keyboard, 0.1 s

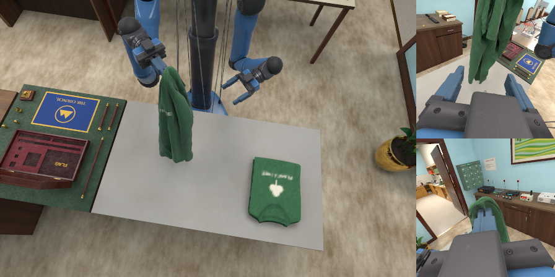R -106 639 484, 60 4 -80, -80 1 -60, 2. L 134 902 587, -83 30 -47, -50 0 87, 80. Base. Camera 1396, 4 92 38, 100 -4 0

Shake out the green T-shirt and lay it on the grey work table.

R> x2
